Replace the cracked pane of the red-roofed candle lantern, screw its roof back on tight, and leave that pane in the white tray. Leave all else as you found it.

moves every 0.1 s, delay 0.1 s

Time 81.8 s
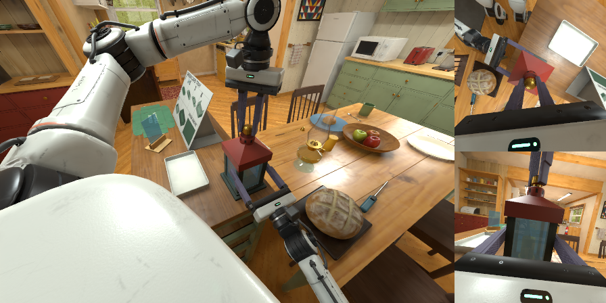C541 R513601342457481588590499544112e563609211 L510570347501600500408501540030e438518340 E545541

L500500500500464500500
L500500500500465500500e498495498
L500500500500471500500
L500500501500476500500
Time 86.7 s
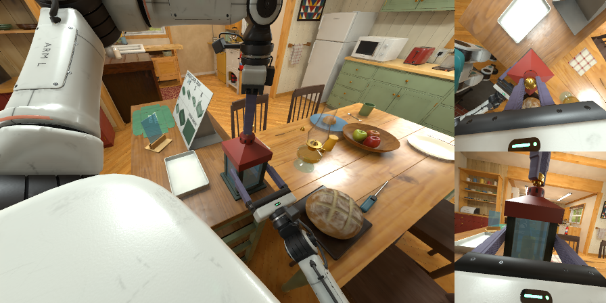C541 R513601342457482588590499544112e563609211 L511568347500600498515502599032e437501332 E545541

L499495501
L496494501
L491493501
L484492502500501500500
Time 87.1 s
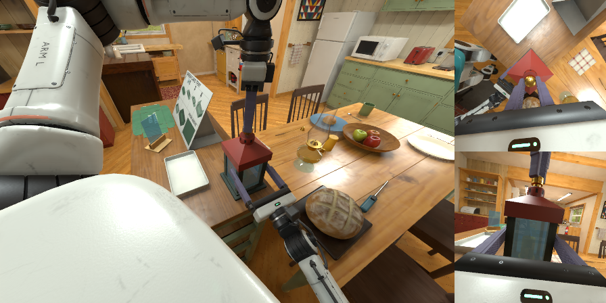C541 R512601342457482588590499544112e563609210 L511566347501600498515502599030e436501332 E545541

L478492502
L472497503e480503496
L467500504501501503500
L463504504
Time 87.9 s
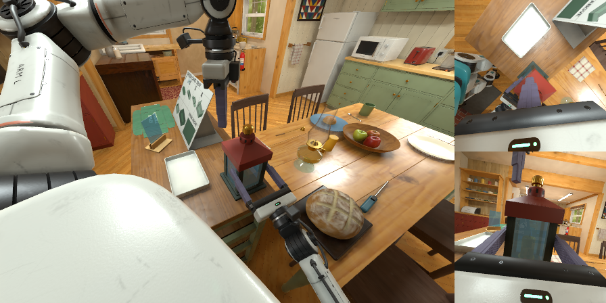C541 R513601342456481588590498544112e563608211 L490566349502600499518501598000e417511331 E545541

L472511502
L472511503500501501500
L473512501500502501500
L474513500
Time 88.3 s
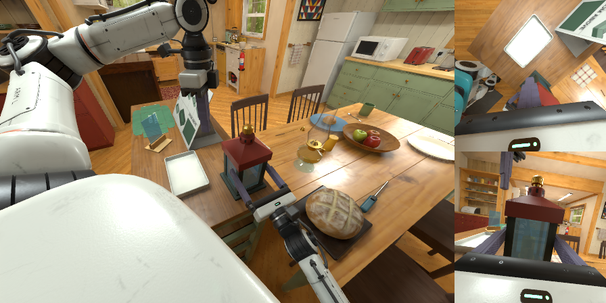C541 R513601342456482588590498544112e563608211 L478571350501600499519501598000e407523329 E545541

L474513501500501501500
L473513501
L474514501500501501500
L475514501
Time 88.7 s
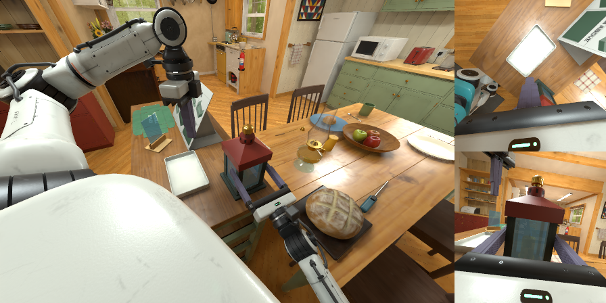C541 R513601342456482588590498544112e563608211 L466577350501600499521501598000e399536326 E545541

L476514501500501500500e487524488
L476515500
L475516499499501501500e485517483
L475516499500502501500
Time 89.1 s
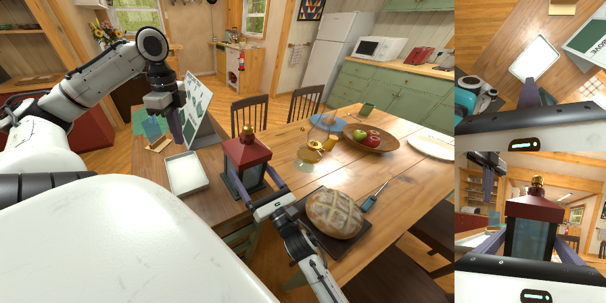C541 R513601342456482588590498544112e563609211 L455584350501600499523501597000e392548320 E545541

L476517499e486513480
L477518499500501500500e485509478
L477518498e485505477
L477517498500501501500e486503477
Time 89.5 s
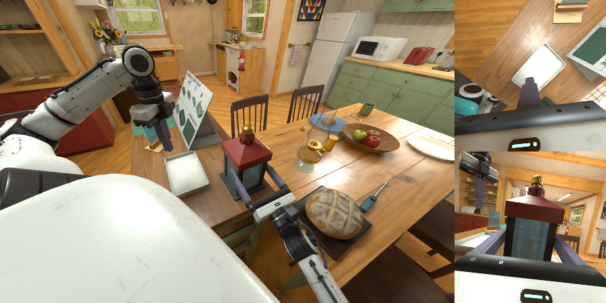C541 R513601342456481588590498544112e563609211 L444592350501600499525501597000e386554311 E545541

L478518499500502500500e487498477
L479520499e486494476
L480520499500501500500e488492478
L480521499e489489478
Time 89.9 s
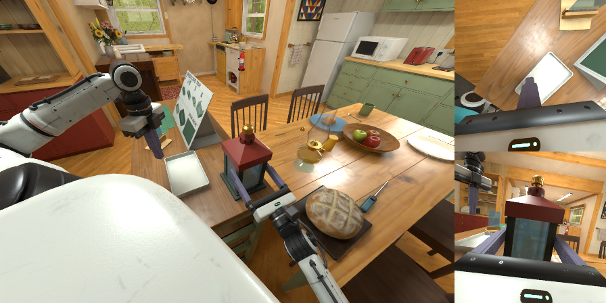C541 R513601342456481588590498544112e563608211 L434600349501600498527502596000e380553300 E545541

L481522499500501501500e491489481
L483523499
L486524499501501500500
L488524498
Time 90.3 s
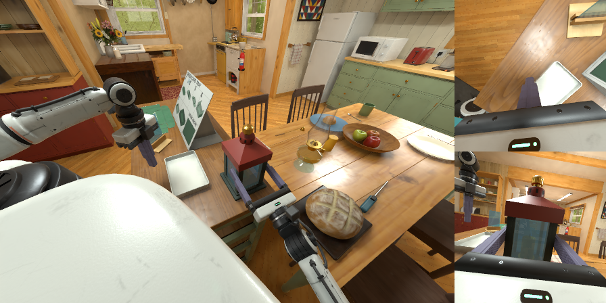C541 R513601342456481588590498544112e563608211 L426610348500600498528502596000e376549292 E545541

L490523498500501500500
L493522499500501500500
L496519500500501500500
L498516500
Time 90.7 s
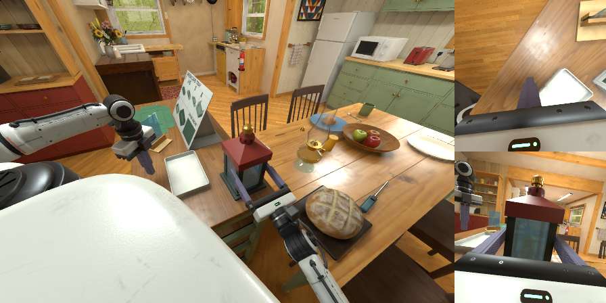C541 R513601342456482588590498544112e563608211 L421620348501600498530502595000e374549287 E545541

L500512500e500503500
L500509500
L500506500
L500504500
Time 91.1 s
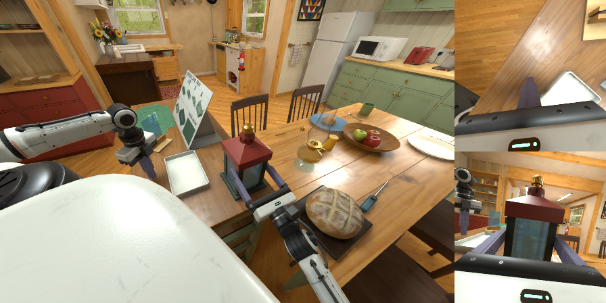C541 R513600342456482588590498544112e563608211 L421625348500600498530502595000e374549288 E545541

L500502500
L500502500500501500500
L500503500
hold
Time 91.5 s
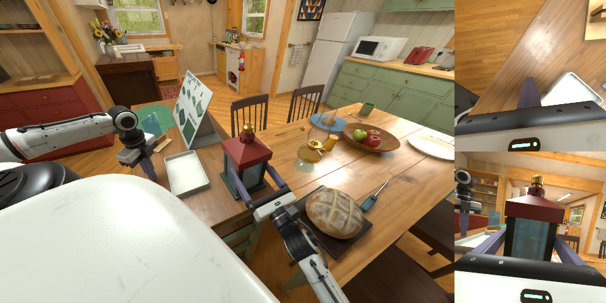C541 R513600342456482588590498544112e563608211 L421627348500600498531502595000e374549288 E545541

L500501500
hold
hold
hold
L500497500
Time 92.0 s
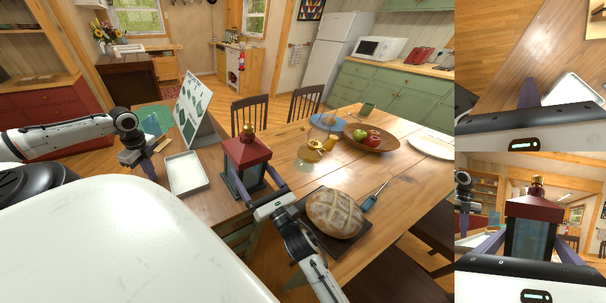C541 R513600342456482588590498544112e563608211 L421628348500600498531502595000e375549288 E545541

L500493499500501500500
L500490499500502500500
L501488500500502500500
L502485501500503500500
